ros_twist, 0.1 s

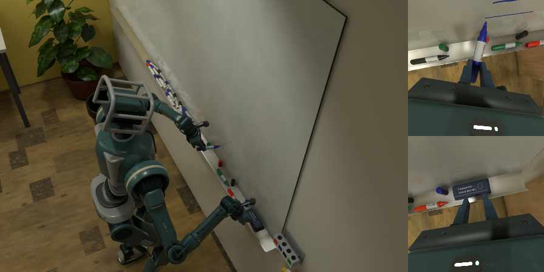R 464 -385 851, 56 -1 -83, -1 -100 0, 31. L 454 75 888, 43 -17 -89, -38 -92 0, 18. Base. Camera -232 -1250 2519, 32 62 -72, 90 -44 2

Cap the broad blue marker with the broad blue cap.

right_twist: {linear: {x: 0.064, y: 0.243, z: -0.016}, angular: {x: 0.04, y: 0.00, z: 0.00}}
right_gripper: {position: 0.031}
left_twist: {linear: {x: -0.023, y: -0.057, z: -0.017}, angular: {x: 0.02, y: -0.28, z: -0.80}}
left_gripper: {position: 0.000}
cmd_vel: {linear: {x: 0.000, y: 0.000}, angular: {z: 0.00}}
